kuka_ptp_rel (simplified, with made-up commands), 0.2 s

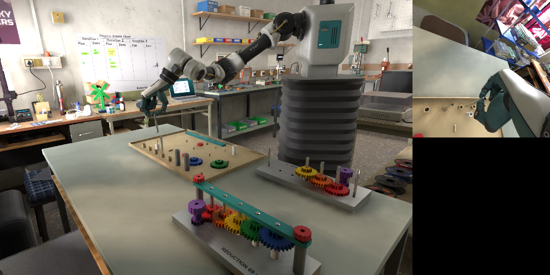R joints 17 53 76 19 -78 60, 425 -678 969, 0 0 -100, 34 -94 0, 0, tips 17 35 106, 19 54 107, 7 45 65, -10 42 58, -22 41 53. Torso joints 405. Base. Camera 1265 -348 1160, -94 -16 -30, -16 99 -3

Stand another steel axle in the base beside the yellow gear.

PTP_REL {A1 -0.67, A2 -0.57, A3 5.43, A4 0.04, A5 -3.47, A6 -0.28}
GRIP(0.4)
